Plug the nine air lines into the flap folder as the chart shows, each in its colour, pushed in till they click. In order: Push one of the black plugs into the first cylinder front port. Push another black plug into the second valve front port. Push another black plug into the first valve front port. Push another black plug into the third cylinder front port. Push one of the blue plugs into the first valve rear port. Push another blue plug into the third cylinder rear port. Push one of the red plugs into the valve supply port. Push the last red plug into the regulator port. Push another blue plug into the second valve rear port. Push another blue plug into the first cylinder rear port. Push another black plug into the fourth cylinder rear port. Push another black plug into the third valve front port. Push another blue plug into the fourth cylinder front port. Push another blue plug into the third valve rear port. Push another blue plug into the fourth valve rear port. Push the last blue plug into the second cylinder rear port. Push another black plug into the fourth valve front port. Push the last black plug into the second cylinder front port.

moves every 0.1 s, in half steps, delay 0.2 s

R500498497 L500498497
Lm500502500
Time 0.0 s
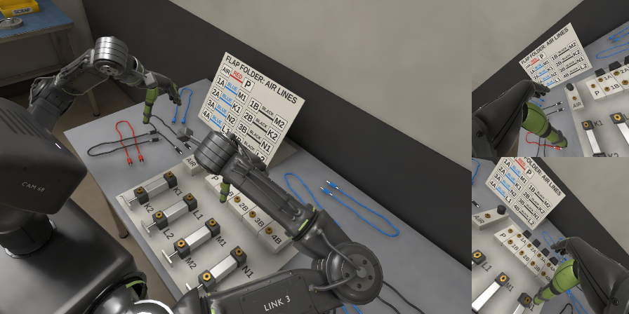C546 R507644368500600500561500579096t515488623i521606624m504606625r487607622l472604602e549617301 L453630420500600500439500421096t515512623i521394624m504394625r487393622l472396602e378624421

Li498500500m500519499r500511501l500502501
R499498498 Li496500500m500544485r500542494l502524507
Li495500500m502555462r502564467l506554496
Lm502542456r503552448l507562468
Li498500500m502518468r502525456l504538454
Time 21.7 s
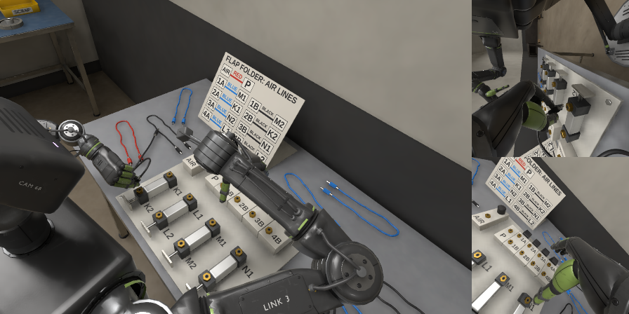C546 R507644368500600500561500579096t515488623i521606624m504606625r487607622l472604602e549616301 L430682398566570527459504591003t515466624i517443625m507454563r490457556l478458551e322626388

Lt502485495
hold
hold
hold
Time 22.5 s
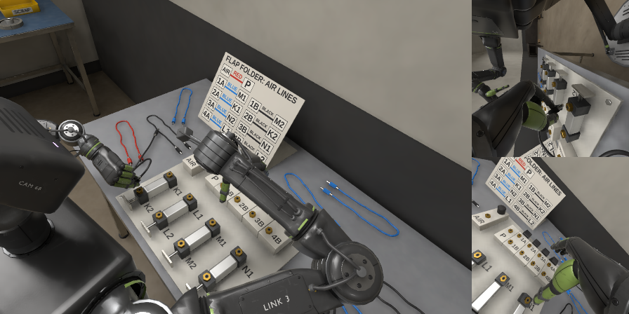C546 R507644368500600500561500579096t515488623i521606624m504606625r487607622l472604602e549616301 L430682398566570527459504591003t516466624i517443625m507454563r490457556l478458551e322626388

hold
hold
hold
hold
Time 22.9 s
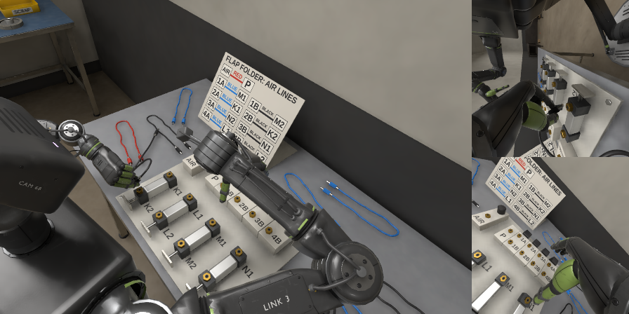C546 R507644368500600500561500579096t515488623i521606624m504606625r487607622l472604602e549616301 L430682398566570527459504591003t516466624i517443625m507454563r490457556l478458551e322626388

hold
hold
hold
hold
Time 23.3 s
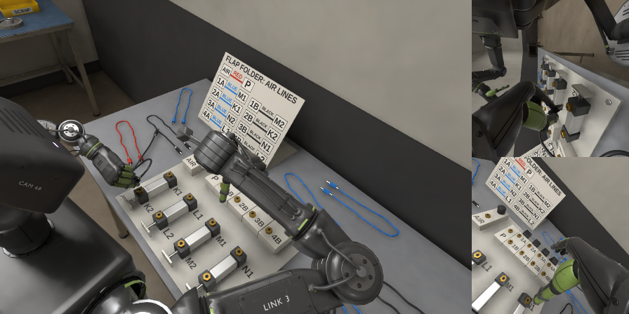C546 R507644368500600500561500579096t515488623i521606624m504606625r487607622l472604602e549616301 L430682398566570527459504591003t516466624i517443625m507454563r490457556l478458551e322626388

hold
hold
hold
hold
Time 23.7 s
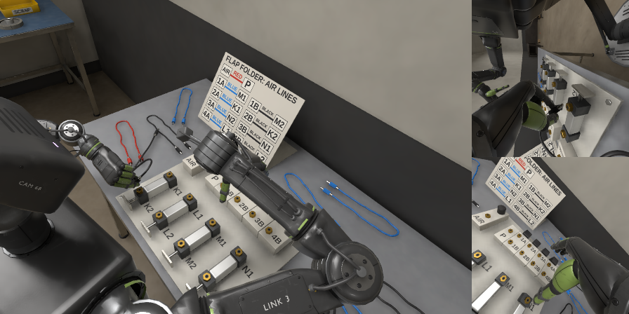C546 R507644368500600500561500579096t515488623i521606624m504606625r487607622l472604602e549616301 L430682398566570527459504591003t516466624i517443625m507454563r490457556l478458551e322626388

hold
hold
hold
hold
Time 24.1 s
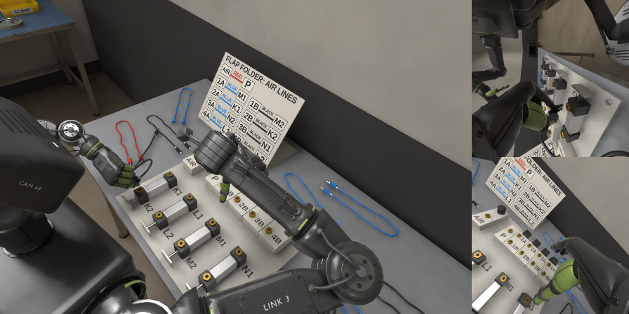C546 R507644368500600500561500579096t515488623i521606624m504606625r487607622l472604602e549616301 L430682398566570527459504591003t516466624i517443625m507454563r490457556l478458551e322626388

hold
hold
hold
hold
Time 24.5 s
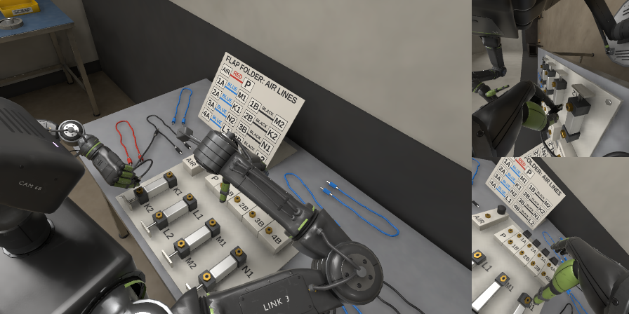C546 R507644368500600500561500579096t515488623i521606624m504606625r487607622l472604602e549616301 L430682398566570527459504591003t516466624i517443625m507454563r490457556l478458551e322626388

hold
hold
Lt502484495i501514495
hold
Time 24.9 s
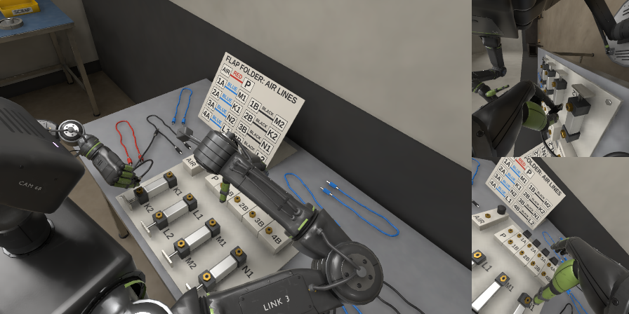C546 R507644368500600500561500579096t515488623i521606624m504606625r487607622l472604602e549616301 L430682398566570527459504591003t516466624i517443625m507454563r490457556l478458551e322626388

hold
hold
hold
hold
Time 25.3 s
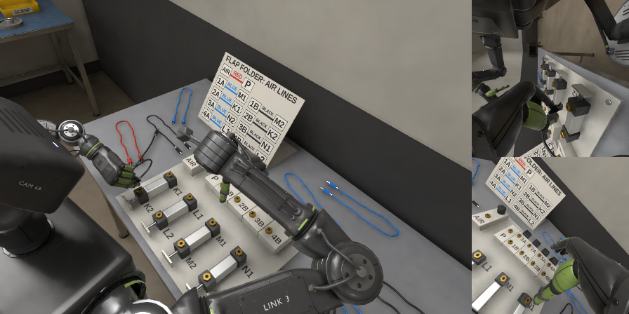C546 R507644368500600500561500579096t515488623i521606624m504606625r487607622l472604602e549616301 L430682398566570527459504591002t517466624i516442626m507454563r490457556l478458551e322626388

hold
hold
Lt500486495
hold
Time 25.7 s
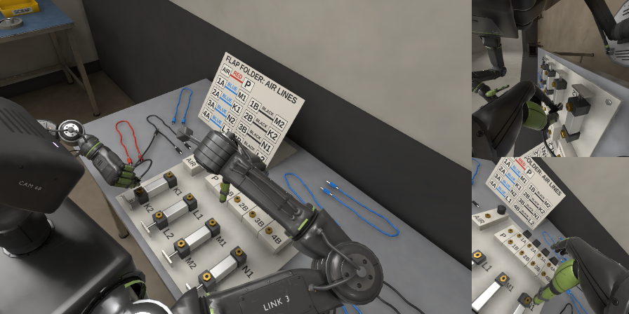C546 R507644368500600500561500579096t515488623i521606624m504606625r487607622l472604602e549616301 L430682398566570527459504591002t517465624i516442626m507454563r490457556l478458551e322626388

hold
hold
hold
hold
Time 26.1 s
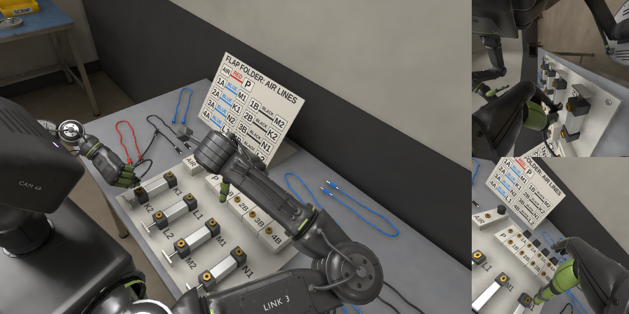C546 R507644368500600500561500579096t515488623i521606624m504606625r487607622l472604602e549616301 L430682398566570527459504591002t517465624i516442626m507454563r490457556l478458551e322626388

hold
hold
hold
hold
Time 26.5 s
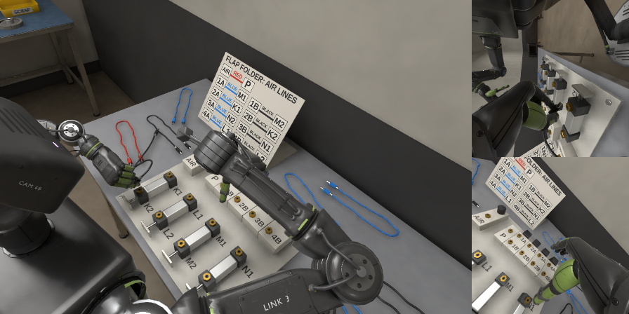C546 R507644368500600500561500579096t515488623i521606624m504606625r487607622l472604602e549616301 L430682398566570527459504591002t517465624i516442626m507454563r490457556l478458551e322626388

hold
Lt499487496i503516494
hold
hold
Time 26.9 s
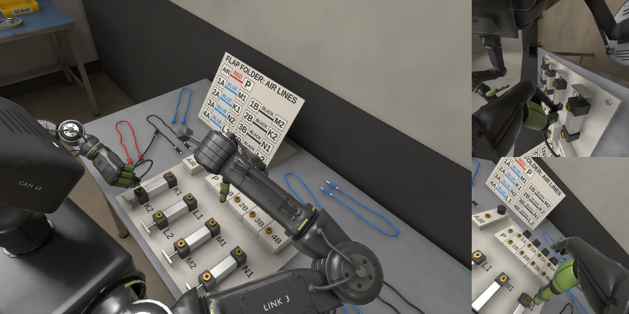C546 R507644368500600500561500579096t515488623i521606624m504606625r487607622l472604602e549616301 L430682398566570527459504591002t517465624i516442626m507454563r490457556l478458551e322626388

hold
hold
hold
hold
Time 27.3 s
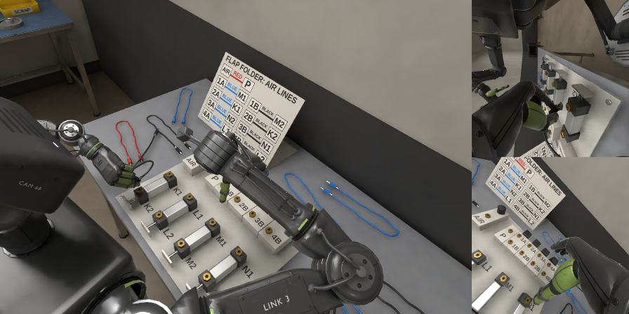C546 R507644368500600500561500579096t515488623i521606624m504606625r487607622l472604602e549616301 L430682398566570527459504591002t516466624i516442626m507454563r490457556l478458551e322626388

hold
hold
hold
hold
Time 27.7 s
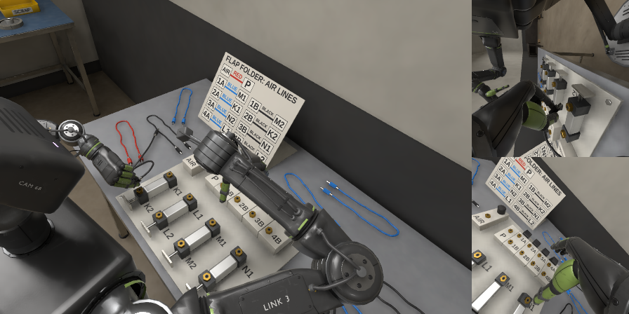C546 R507644368500600500561500579096t515488623i521606624m504606625r487607622l472604602e549616301 L430682398566570527459504591002t516466624i516443626m507454563r490457556l478458551e322626388

hold
hold
hold
hold
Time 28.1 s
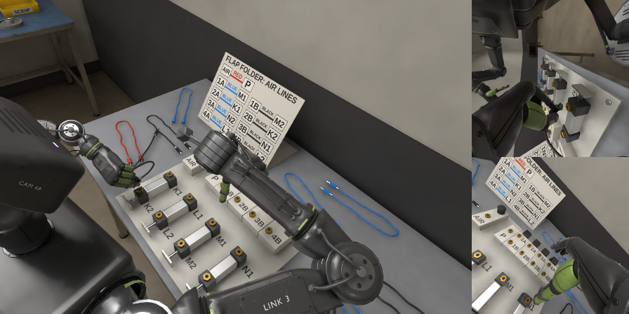C546 R507644368500600500561500579096t515488623i521606624m504606625r487607622l472604602e549616301 L430682398566570527459504591002t516466624i516443626m507454563r490457556l478458551e322626388

hold
hold
hold
hold
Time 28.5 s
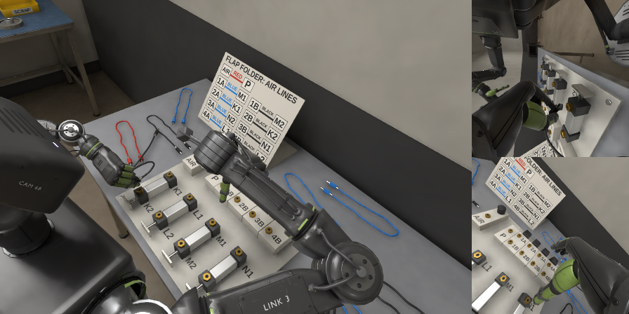C546 R507644368500600500561500579096t515488623i521606624m504606625r487607622l472604602e549616301 L430682398566570527459504591002t516466624i516443626m507454563r490457556l478458551e322626388

hold
hold
hold
hold
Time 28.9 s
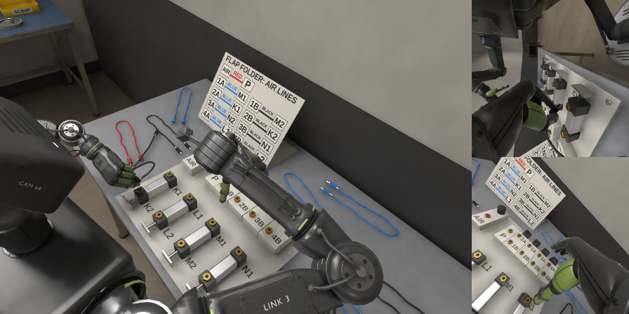C546 R507644368500600500561500579096t515488623i521606624m504606625r487607622l472604602e549616301 L430682398566570527459504591002t516466624i516443626m507454563r490457556l478458551e322626388

hold
hold
hold
hold
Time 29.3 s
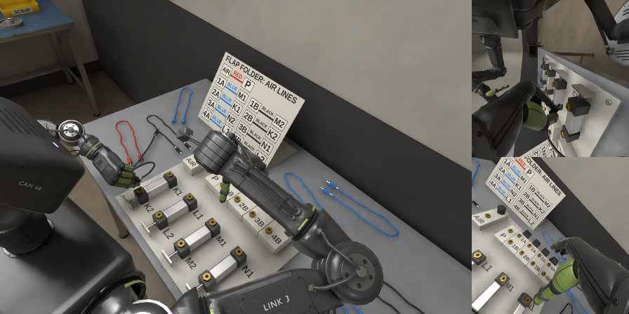C546 R507644368500600500561500579096t515488623i521606624m504606625r487607622l472604602e549616301 L430682398566570527459504591002t516466624i516443626m507454563r490457556l478458551e322626388

hold
hold
hold
hold
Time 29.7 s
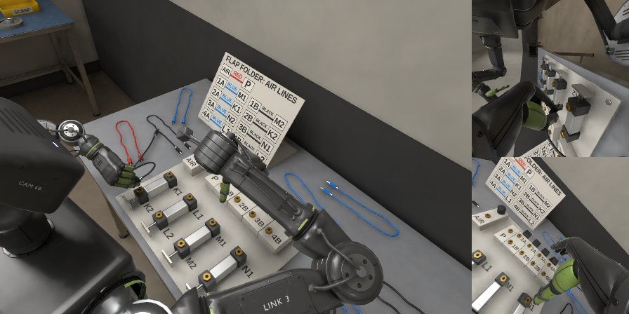C546 R507644368500600500561500579096t515488623i521606624m504606625r487607622l472604602e549616301 L430682398566570527459504591002t516466624i516443626m507454563r490457556l478458551e322626388

hold
hold
hold
hold
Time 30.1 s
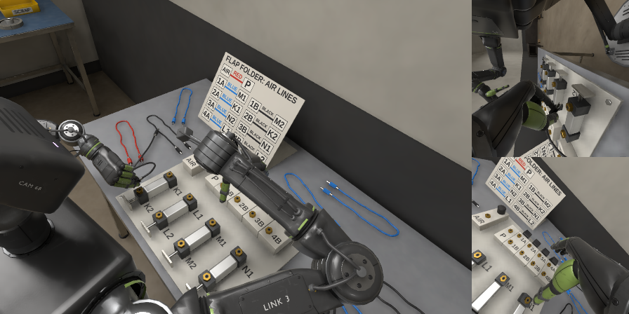C546 R507644368500600500561500579096t515488623i521606624m504606625r487607622l472604602e549616301 L430682398566570527459504591002t515466624i516443626m507454563r490457556l478458551e322626388

hold
hold
hold
hold
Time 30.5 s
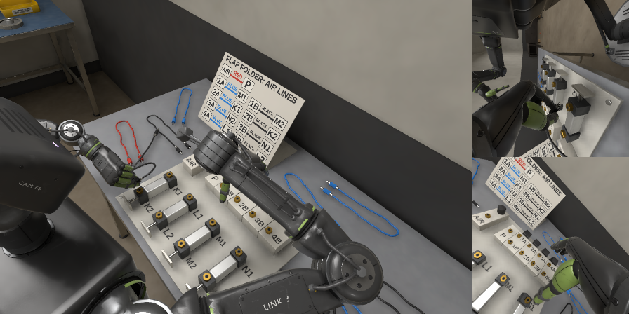C546 R507644368500600500561500579096t515488623i521606624m504606625r487607622l472604602e549616301 L430682398566570527459504591002t515466624i516443626m507454563r490457556l478458551e322626388

hold
hold
hold
hold
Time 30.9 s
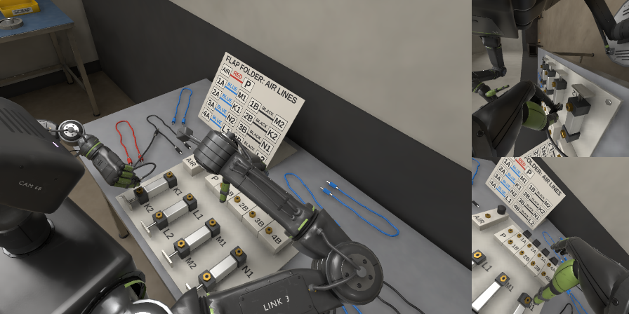C546 R507644368500600500561500579096t515488623i521606624m504606625r487607622l472604602e549616301 L430682398566570527459504591002t515466624i516443626m507454563r490457556l478458551e322626388

hold
hold
hold
hold
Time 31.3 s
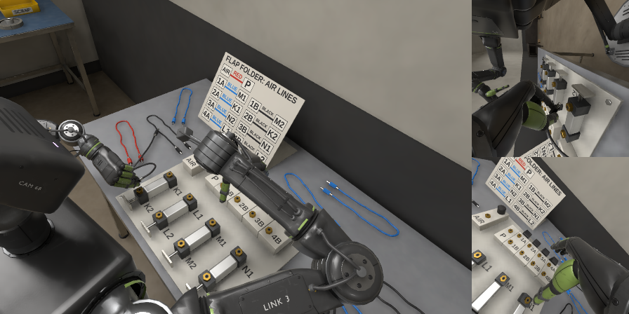C546 R507644368500600500561500579096t515488623i521606624m504606625r487607622l472604602e549616301 L430682398566570527459504591002t515466624i516443626m507454563r490457556l478458551e322626388

hold
hold
hold
hold
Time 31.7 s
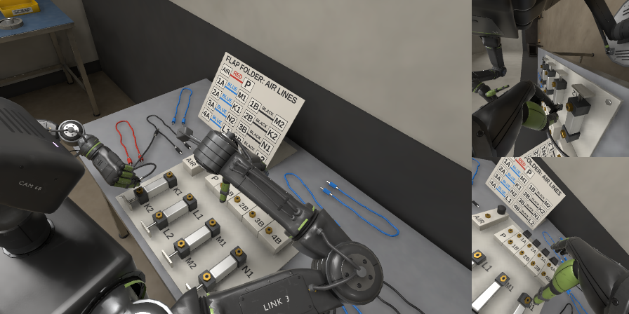C546 R507644368500600500561500579096t515488623i521606624m504606625r487607622l472604602e549616301 L430682398566570527459504591002t515466624i516443626m507454563r490457556l478458551e322626388

hold
hold
hold
Lt501486495i502515494
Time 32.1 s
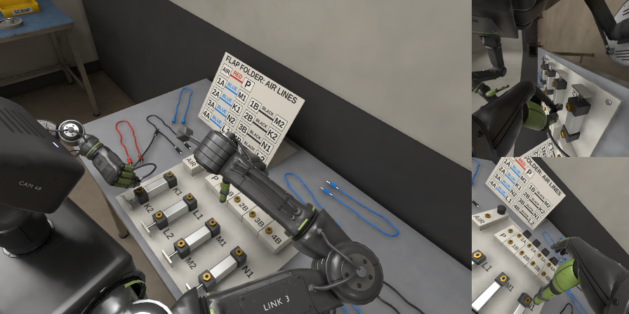C546 R507644368500600500561500579096t515488623i521606624m504606625r487607622l472604602e549616301 L430682398566570527459504591002t515466624i516443626m507454563r490457556l478458551e322626388

hold
hold
hold
hold
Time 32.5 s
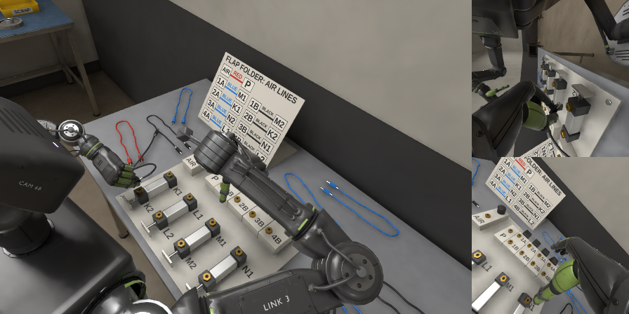C546 R507644368500600500561500579096t515488623i521606624m504606625r487607622l472604602e549616301 L430682398566570527459504591002t515466624i516443625m507454563r490457556l478458551e322626388

hold
hold
hold
hold
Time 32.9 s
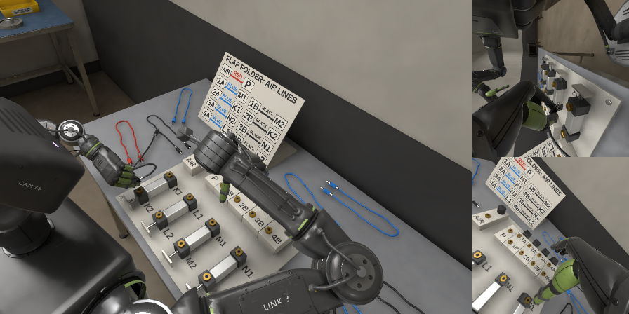C546 R507644368500600500561500579096t515488623i521606624m504606625r487607622l472604602e549616301 L430682398566570527459504591002t515466624i516443625m507454563r490457556l478458551e322626388

hold
hold
hold
hold
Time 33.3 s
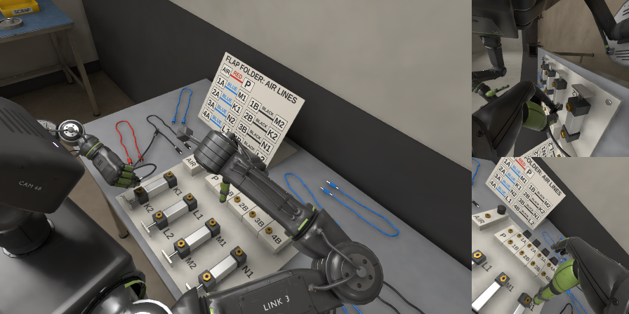C546 R507644368500600500561500579096t515488623i521606624m504606625r487607622l472604602e549616301 L430682398566570527459504591002t515466624i516443625m507454563r490457556l478458551e322626388

hold
hold
hold
hold
hold
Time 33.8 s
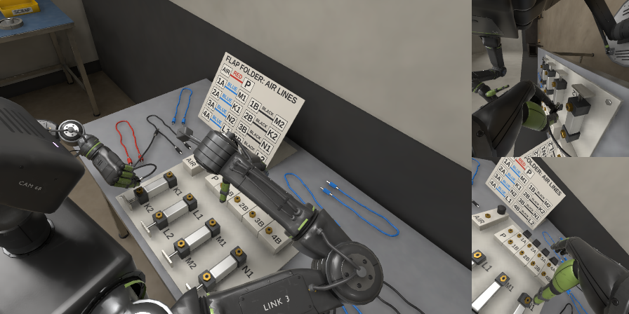C546 R507644368500600500561500579096t515488623i521606624m504606625r487607622l472604602e549616301 L430682398566570527459504591002t515466624i516443625m507454563r490457556l478458551e322626388

hold
hold
hold
hold
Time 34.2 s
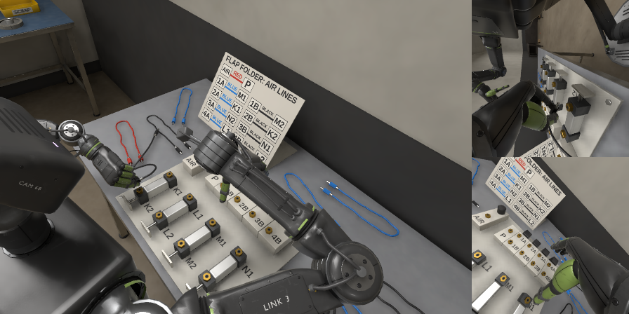C546 R507644368500600500561500579096t515488623i521606624m504606625r487607622l472604602e549616301 L430682398566570527459504591002t515466624i516443625m507454563r490457556l478458551e322626388

hold
hold
hold
hold
hold
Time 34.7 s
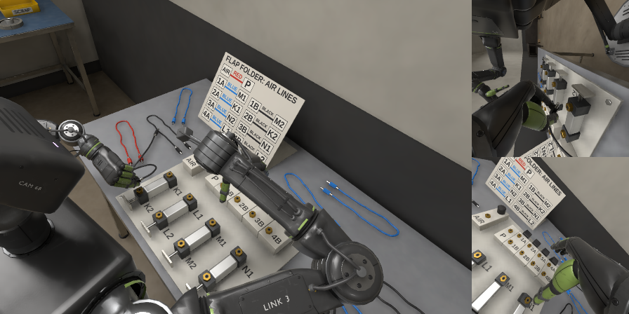C546 R507644368500600500561500579096t515488623i521606624m504606625r487607622l472604602e549616301 L430682398566570527459504591002t515466624i516443625m507454563r490457556l478458551e322626388

hold
hold
hold
hold
hold
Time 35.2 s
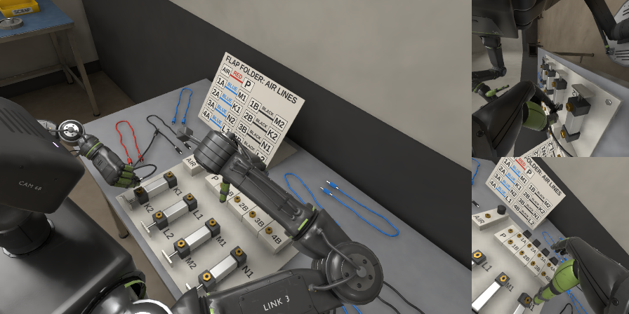C546 R507644368500600500561500579096t515488623i521606624m504606625r487607622l472604602e549616301 L430682398566570527459504591002t515466624i516443625m507454563r490457556l478458551e322626388

hold
hold
hold
hold
hold
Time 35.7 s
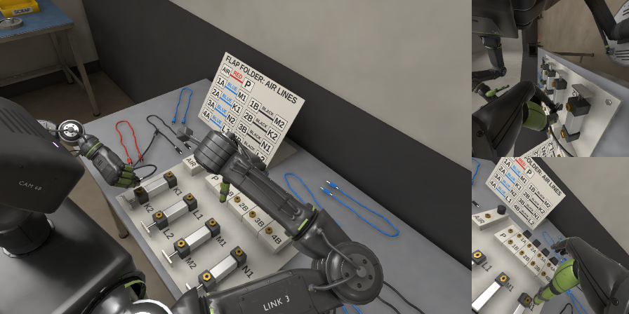C546 R507644368500600500561500579096t515488623i521606624m504606625r487607622l472604602e549616301 L430682398566570527459504591002t515466624i516443625m507454563r490457556l478458551e322626388

hold
hold
hold
hold
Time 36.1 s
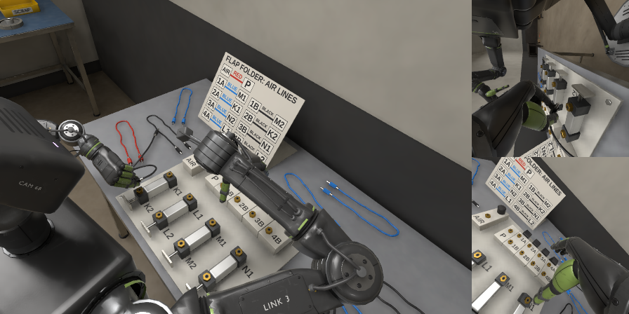C546 R507644368500600500561500579096t515488623i521606624m504606625r487607622l472604602e549616301 L430682398566570527459504591002t515466624i516443625m507454563r490457556l478458551e322626388

hold
hold
hold
hold
hold
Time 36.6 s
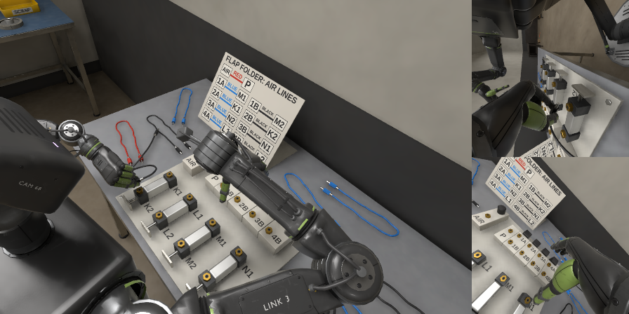C546 R507644368500600500561500579096t515488623i521606624m504606625r487607622l472604602e549616301 L430682398566570527459504591002t515466624i516443625m507454563r490457556l478458551e322626388

hold
hold
hold
hold
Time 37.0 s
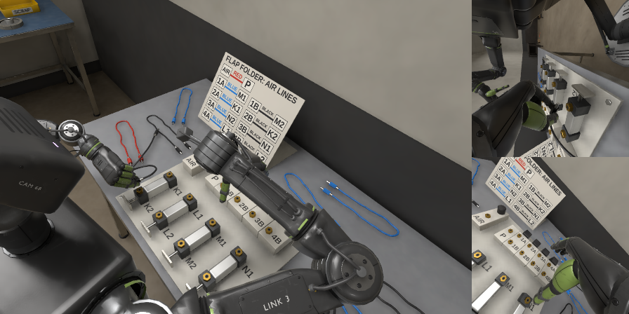C546 R507644368500600500561500579096t515488623i521606624m504606625r487607622l472604602e549616301 L430682398566570527459504591002t515466624i516443625m507454563r490457556l478458551e322626388

hold
hold
Lt502485495i502514495
hold
hold
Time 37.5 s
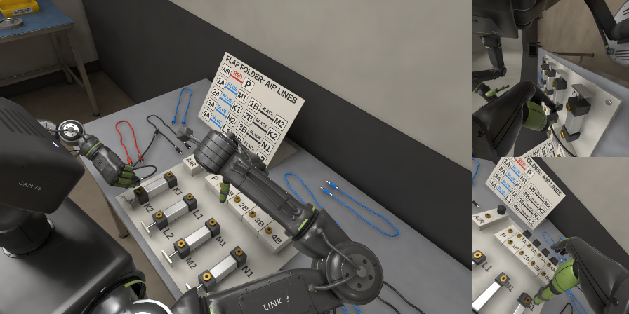C546 R507644368500600500561500579096t515488623i521606624m504606625r487607622l472604602e549616301 L430682398566570527459504591002t515466624i516443625m507454563r490457556l478458551e322626388

hold
hold
hold
hold
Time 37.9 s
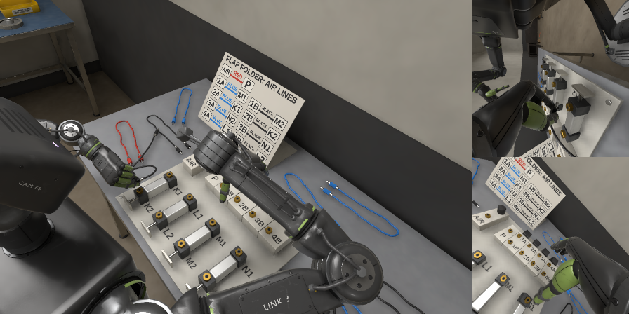C546 R507644368500600500561500579096t515488623i521606624m504606625r487607622l472604602e549616301 L430682398566570527459504591002t516466624i516443626m507454563r490457556l478458551e322626388

hold
hold
hold
hold
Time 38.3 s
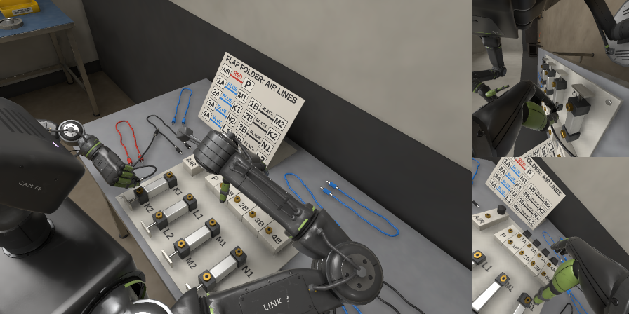C546 R507644368500600500561500579096t515488623i521606624m504606625r487607622l472604602e549616301 L430682398566570527459504591002t516466624i516443626m507454563r490457556l478458551e322626388

hold
hold
hold
hold
hold
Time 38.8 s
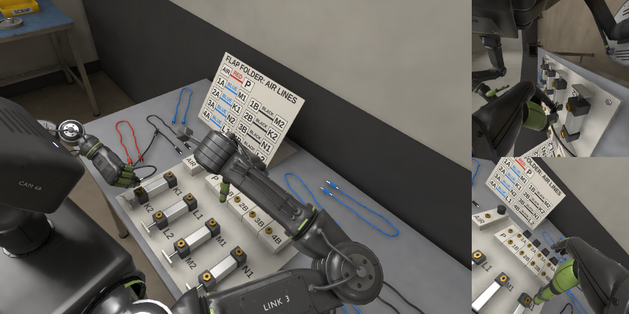C546 R507644368500600500561500579096t515488623i521606624m504606625r487607622l472604602e549616301 L430682398566570527459504591002t516466624i516443626m507454563r490457556l478458551e322626388

hold
hold
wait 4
L497500503503514500500
L495502507503530500500
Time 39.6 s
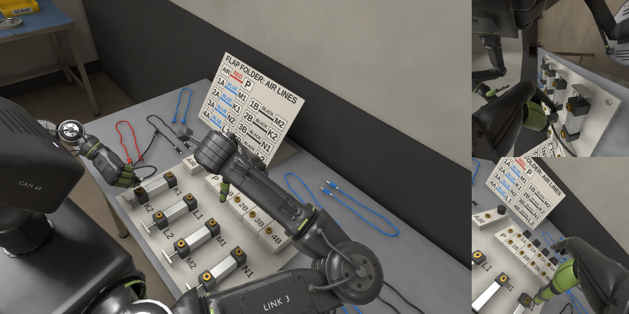C546 R507644368500600500561500579096t515488623i521606624m504606625r487607622l472604602e549616301 L430682398566570527459504591002t516466624i516443626m507454563r490457556l478458551e322626388

L495502510501534502500t500486495i503515494
L495502510501534502500
L495502507501536502500
L495502507501536502500
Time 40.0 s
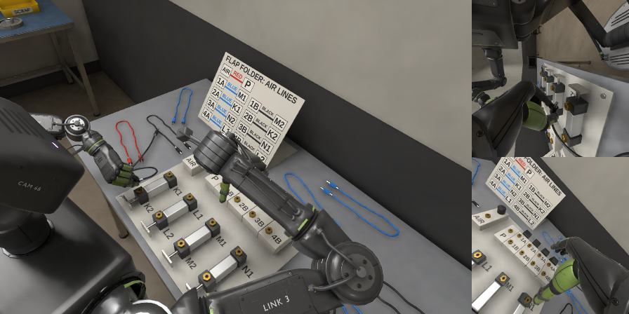C546 R507644368500600500561500579096t515488623i521606624m504606625r487607622l472604602e549616301 L429683399569570516475503597002t516466624i516443626m507454563r490457556l478458551e326625393

L497502508502534499500
L497502508502534499500
L495502510501534502500
L495502507501534502500
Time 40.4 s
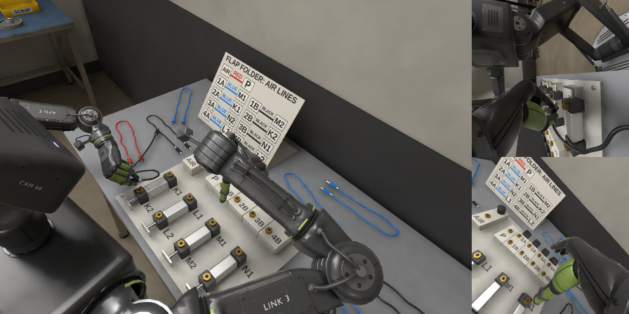C546 R507644368500600500561500579096t515488623i521606624m504606625r487607622l472604602e549616301 L428684401571570498501502600002t516466624i517443625m507454563r490457556l478458551e333622400

L495502507501534502500
L497502508503534500500
L498502507503534500500
L498504507501536502500
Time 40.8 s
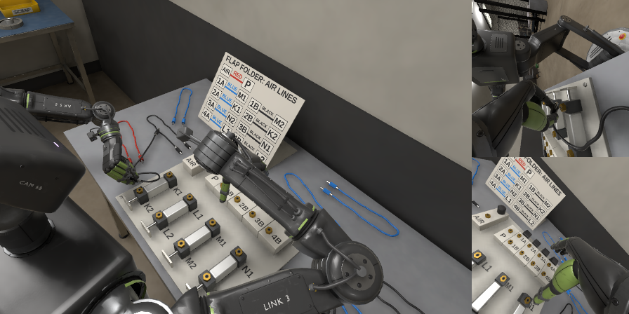C546 R507644368500600500561500579096t515488623i521606624m504606625r487607622l472604602e549616301 L426685403568571480527501596002t515466624i517443625m507454563r490457556l478458551e341620407

L497504508501536502500
L497502508503534500500
L498502507503534500500
L498504504503532503500
